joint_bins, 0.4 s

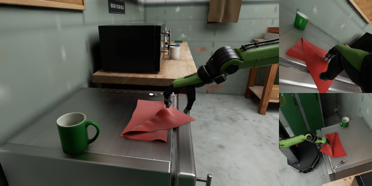R joints -28 32 111 -40 41, 372 -330 58, 17 -4 -99, 96 -24 17, 50, tips 15 15 125, 21 79 125, 4 80 125, -13 80 122. Torso joints 878. Camera 389 282 354, 18 -91 -37, -98 -19 -2

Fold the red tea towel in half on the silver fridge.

93 163 125 176 153 132 128 128 128 128 128 128 128 128 128 128 128 128 128
